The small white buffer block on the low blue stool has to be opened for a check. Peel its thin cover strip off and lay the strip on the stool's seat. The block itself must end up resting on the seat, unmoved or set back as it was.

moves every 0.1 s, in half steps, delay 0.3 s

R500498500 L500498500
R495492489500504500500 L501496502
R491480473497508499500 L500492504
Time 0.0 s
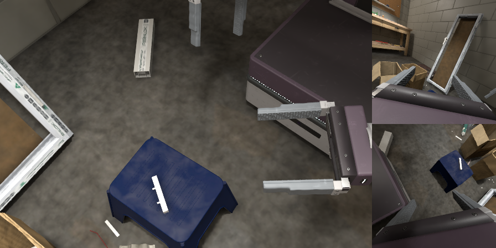C560 R502667404492590457418470451110e484547425 L515634317400507503502497600110e591567330

R482466451495516498500 L501488506499500503500
R471454432495522498500 L499482509497500503500
R466448421494528496500 L498480510497500503500
R466446419492530497500 L498480512497500503500
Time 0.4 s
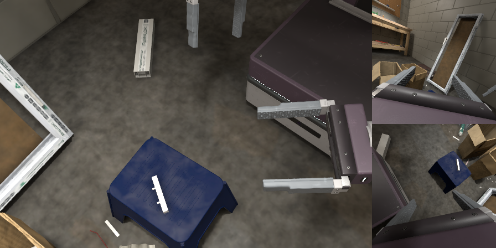C560 R500664400491590457416470455110e484544422 L515633317400507502502497600110e591567329

R466446419492530497500 L498478512497500503500
R466446419492530497500 L497478512497500503500
R463448418492532497500 L497478512497500503500
R464450420490534498500 L497478512498500505500
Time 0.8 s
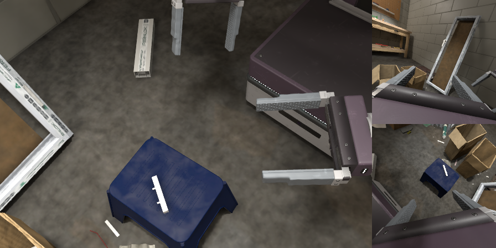C560 R493653383484588455408471475110e491533407 L515629319400505502502499600110e589564328

R465452423490534496500 L497478512
R467454427491534495500 L497478512497500503500
R468458431492534497500 L497480512497500503500
R471462436492536497500 L494480511498500505500
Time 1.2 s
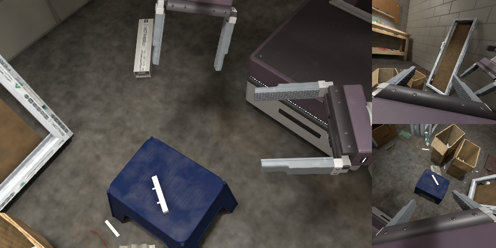C560 R485642365476586455404473500110e500521396 L514625322400502501501501600110e587560328

R471466441492536497500 L493482509498500505500
R472470444492534497500 L496482510497500503500
R474474450492534497500 L496482510497498503500
R477478456492534497500 L493482509497498503500
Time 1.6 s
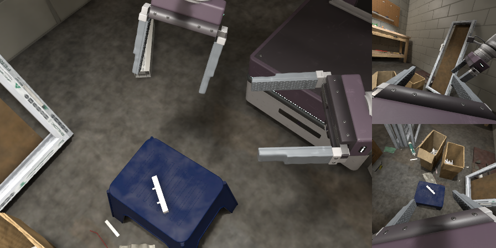C560 R478634351467585458406477527110e508514391 L513621324400500501501502600110e584558328

R481482460492530497500 L493484509497500503500
R484486468492528497500 L495486509497500503500
R486488473492526497500 L494488507497500503500
R486492478494526496500 L496488506
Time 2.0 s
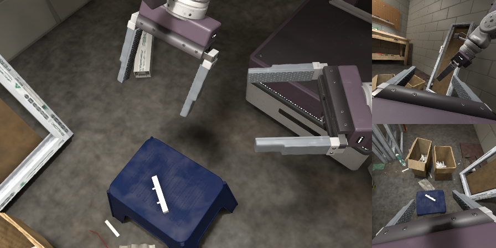C560 R473629340460583462416482551110e513514388 L511617326400497500500504600110e582556329

R490494481495526498500 L496488506499500503500
R490496482495526498500 L494488507498500505500
R488498483494526496500 L494488507
R489502485492528497500 L494488507497500503500
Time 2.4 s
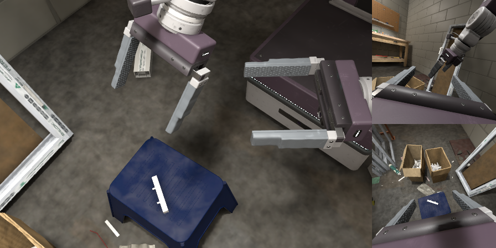C560 R470627334455583467427488567110e516516386 L510615327400496500500506600110e580554329

R490504487492532497500 L492488506497500503500
R490506491492534497500 L492488506497500503500
R493508494492532497500 L494488507497498503500
R497510497494526496500 L494490507
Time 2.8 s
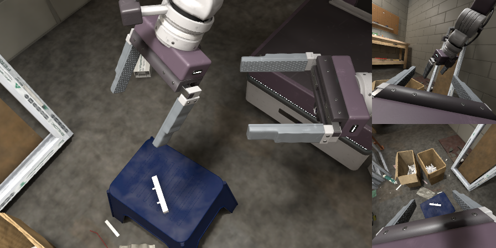C560 R467628330451583473442493581110e518520384 L509613328400493500500508600110e579554330

R497508499494520496500 L495494504499500503500
R498506501495514498500 L496494502
R499504503497508499500 L499496503
R500500500
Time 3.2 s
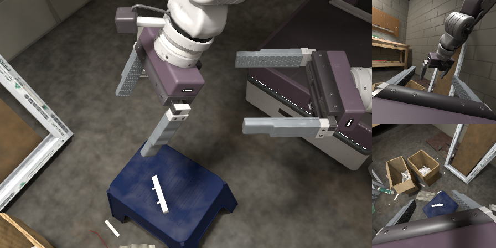C560 R466630328448583480461498592110e520526382 L507611329400491499499509600110e577553331

hold
hold
hold
hold
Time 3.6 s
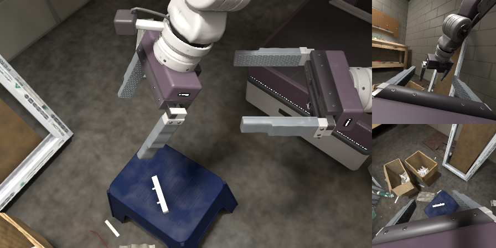C560 R466631328448583481466500594110e520528382 L507611329400490500499509600110e576553332

hold
R502496504 L501496502
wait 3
L501500502
R501502502 L501504502
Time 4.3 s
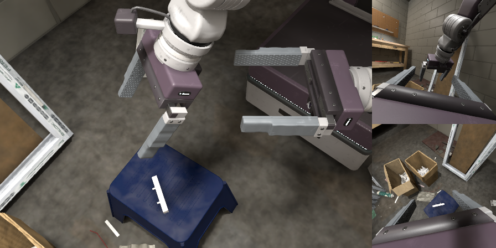C560 R466631329448583481466500594110e520528382 L507610330400490500499509600110e576553332

R501510502e500516500 L501512502e500516500
R501520502e502526499 L501520502e498524501
R501528502e500534500 L500526500e498530501
R500534500e500540500 L500534500e501538502
R501544502e500550500 L501544502e502548504
